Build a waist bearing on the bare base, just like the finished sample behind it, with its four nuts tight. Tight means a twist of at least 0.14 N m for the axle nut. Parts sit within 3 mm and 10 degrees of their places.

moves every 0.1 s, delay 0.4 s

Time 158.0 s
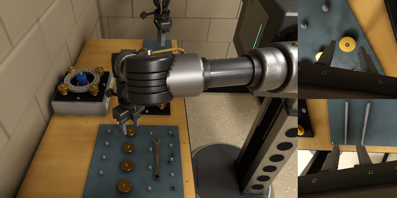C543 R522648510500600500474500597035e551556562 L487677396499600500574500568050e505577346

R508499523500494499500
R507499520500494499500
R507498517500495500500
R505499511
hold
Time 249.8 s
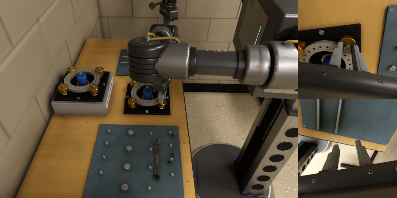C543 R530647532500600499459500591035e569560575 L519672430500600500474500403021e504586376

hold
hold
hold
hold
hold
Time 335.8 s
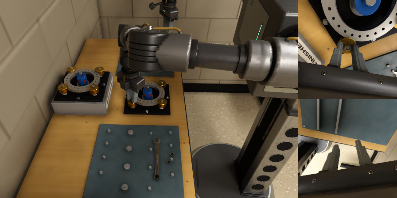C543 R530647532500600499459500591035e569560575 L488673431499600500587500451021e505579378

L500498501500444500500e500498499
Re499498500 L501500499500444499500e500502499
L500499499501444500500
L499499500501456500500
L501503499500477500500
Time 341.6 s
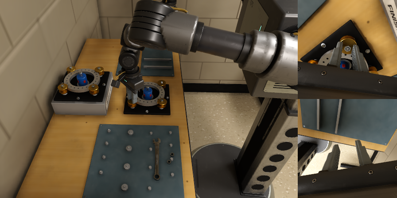C543 R530647532500600499459500591035e569559575 L488673431500600500438500578022e507567384

L500500500500466500500
L500500499500450500500
L501501500500445500500
L500500500500444500500
L501500500500444500500
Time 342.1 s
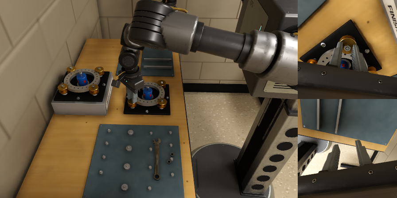C543 R530647532500600499459500591035e569559575 L488672431500600500428500570021e506568383

L500500500500444500500
L500501500501445500500
L500500500501445500500
L500500499500444500500e500506498
L501500500500443500500
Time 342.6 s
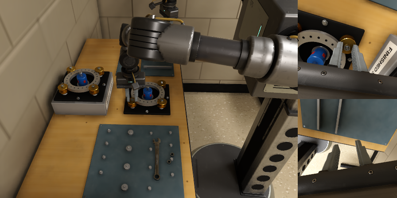C543 R530647532500600499459500591035e569559575 L488673431500600500402500478021e505576379

L500500501500444500500e500499501
L500500500500444500500e500499501
L500499500500444500500e500496502
L500499500500444500500
L501501500500444499500e500500501
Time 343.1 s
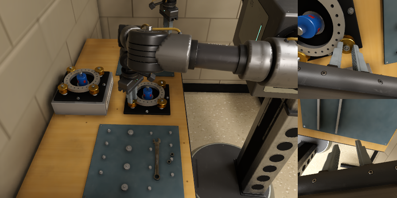C543 R530647532500600500459500591035e569560575 L488673431499600501466500406021e504580377

L501501500501444499500e500498500
L500499500500444500500e500497500
L500499500500444500500e500499500
L501501499500444500500e500503500
Re499498500 L499498500500444500500e500499499
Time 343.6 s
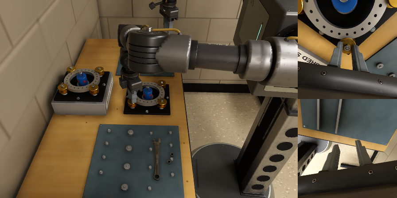C543 R530647532500600500459500591035e569560575 L488673431500600500561500421021e504580378

L500501499500444500500e500501500
L501502499500444500500e500500500
L500498501501444500500e500499499
Re499498500 L501499501501444500500e500499500
L500500499500444500500e500502499
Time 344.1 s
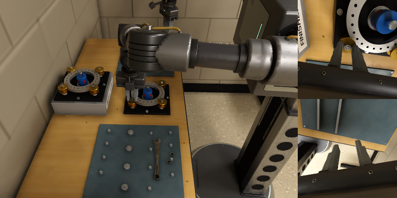C543 R530647532500600500459500591035e569560575 L488673431500600500600500510021e504580378

Re501503500 L500502499500456499500
L499499500500477500500
hold
L501502499500500500500
hold
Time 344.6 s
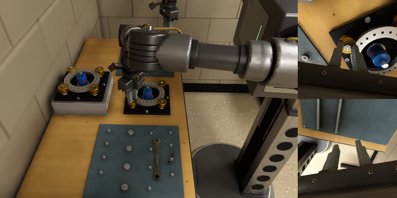C543 R530647532500600499459500591035e569561575 L488673431499600500547500588021e504580377

L500500500500500500479
hold
hold
hold
hold
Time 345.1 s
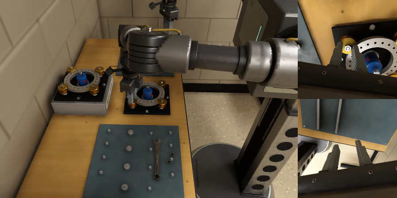C543 R530647532500600500459500591035e569560575 L488673431499600500536500593021e504580378

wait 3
L500500499500523500500
L500500499500545500500
L500500499500555500500
L500500499500556500500
L500500499499556500500e502484507
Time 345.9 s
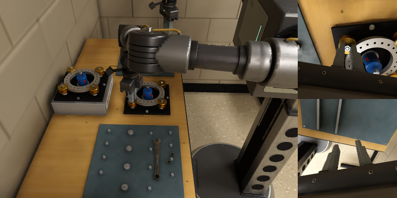C543 R530647532500600499459500591035e569560575 L488673431499600500538500592012e504580378

L500500499499557501500
L500500499499556501500
L500500499499557500500e503485509
L500500499499557500500
L500500499500556501500e502491505
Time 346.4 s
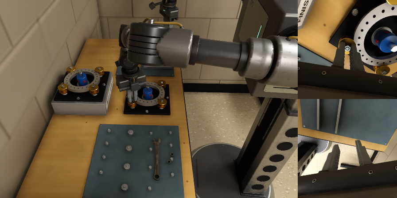C543 R530647532500600499459500591035e569560575 L488673431500600501598500520012e505573380

L500499499500556501500e502495502
L500499499500556500500e501498501
L500499499500556500500e500500501
L500499499500556501500e500498501
L500499499500556501500e500500501
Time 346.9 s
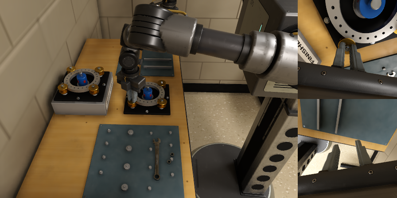C543 R530647532500600499459500591035e569560575 L488673431500600501569501427012e506568383

L500499499500556501500e500502499
L500499499500556500500e500500500
L500499500500557500500e500500501
L500499500500556501500e500499502
L500499500500556501500e500499501
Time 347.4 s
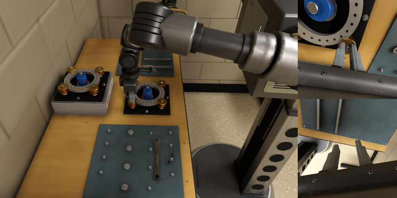C543 R530647532500600499459500591035e569560575 L488673431500600501475500403012e507568383

L500499500500556501500e500500501
L500499500500556500500e501498501
L500499500500556500500e500499501
L500499500500556500500e500501499
L500499500500556501500e500500500
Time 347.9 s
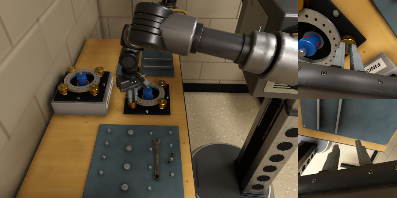C543 R530647532500600500459500591035e569559575 L488673431500600501405500469012e507568383

L500499500500552501500
L500499499500534500500
L500499499500514500500
hold
hold
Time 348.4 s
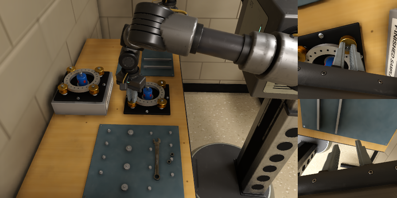C543 R530647532500600499459500591035e569560575 L488673431500600501423499563012e507567384

L500499500500500500515
L500499500499500500509
hold
hold
hold
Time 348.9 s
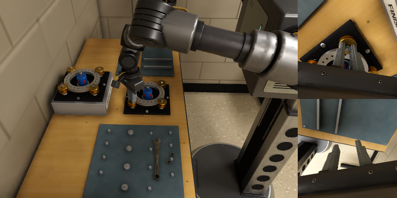C543 R530647532500600499459500591035e569560575 L488673431500600501438499578012e507566384

hold
hold
hold
L501500500500496500500
L501500500501477500500
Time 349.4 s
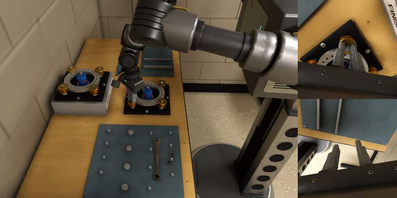C543 R530647532500600499459500591035e569560575 L488673431500600500438500578021e507566385

L500500499501457500500
L500500499500447500500
L500500499500444500500
L500500500500444500500
L500500500500444500500
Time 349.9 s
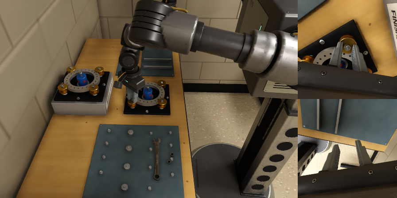C543 R530647532500600499459500591035e569560575 L488673431500600501417499556021e506568383

L500500500500444500500
L500500500500444500500
L500500500500444500500
L500500500500444500500e499509497
L501500500500444500500e500502499
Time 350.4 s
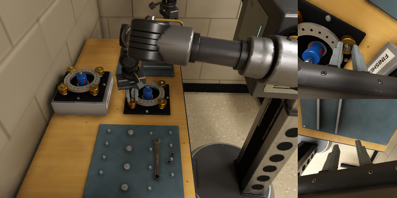C543 R530647532500600499459500591035e569560575 L488673431499600500409500459021e505576379

Re500499500 L500499500500444500500e500501499
L501499500500444500500e500500500
Re498497500 L500500500501444500500e500498501
L500502500500445500500e500500500
Re499497500 L499499500500444500500e500499500
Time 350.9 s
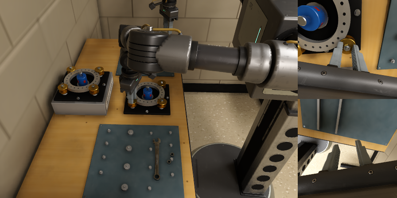C543 R530647532500600499459500591035e570560575 L488673431500600500485500401021e505580378

L501501500500444499500e500502500
Re499496500 L500499501501444500500e500497500
L501502500500444500500
L500499500500443500500e500498500
Re500501500 L501501499500443500500e500499500
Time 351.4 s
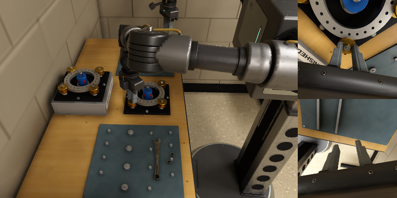C543 R530646532500600499459500591035e569560575 L488673431500600500576500435021e505579378

L500498500500444500500e500497500
L500499500501444500500e500501499
L500502500501444500500e500501500
Re499499500 L499500500501444500500
L501502499500448499500e500510498
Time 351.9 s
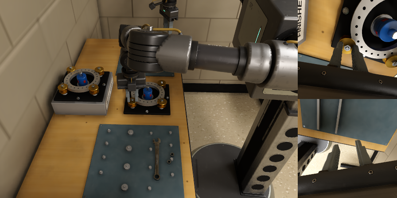C543 R530646532500600499459500591035e569560575 L488673431499600500596501529021e505579378

L501500499500467499500
L500499500500487500500
hold
L500500500
L500500500500501500479
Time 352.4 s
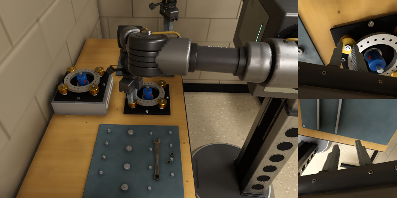C543 R530647532500600499459500591035e569560575 L488673431500600500538500592021e504582377

hold
hold
hold
hold
hold
